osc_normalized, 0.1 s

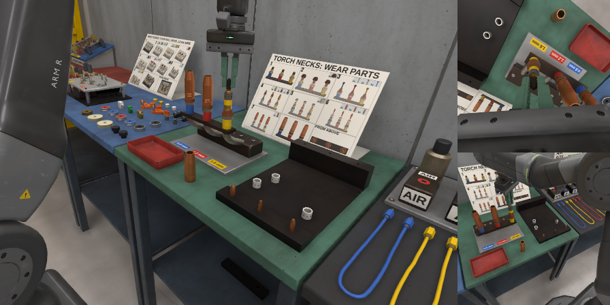R 632 80 232, 0 0 -100, -49 87 0, 11. Base. Camera 56 -346 390, 73 52 -45, 60 -80 5

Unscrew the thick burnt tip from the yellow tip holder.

[0.000, 0.000, 0.000, 0.000, 0.001, 0.356, 1.00, 0.000, 0.000, 0.000]
